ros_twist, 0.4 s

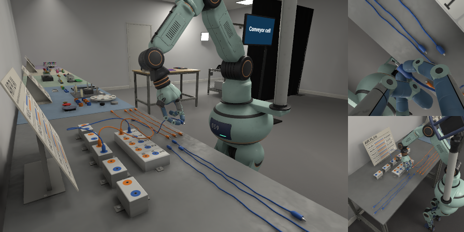R 384 93 134, -38 18 -91, 13 -96 -25, 18, tips 0 29 102, 11 -3 142, -11 -3 141. Base. Camera 826 714 390, -53 -79 -30, -83 55 1

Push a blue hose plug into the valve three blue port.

twist: {linear: {x: 0.137, y: -0.080, z: 0.053}, angular: {x: -1.48, y: -0.28, z: -0.14}}
gripper: {position: 0.017}
thumb: {thumb_x: 0.000, thumb_y: 0.000, thumb_z: 0.000}
index: {index_x: 0.000, index_y: 0.000, index_z: 0.000}
middle: {middle_x: 0.000, middle_y: 0.000, middle_z: 0.000}
cmd_vel: {linear: {x: 0.000, y: 0.000}, angular: {z: 0.000}}
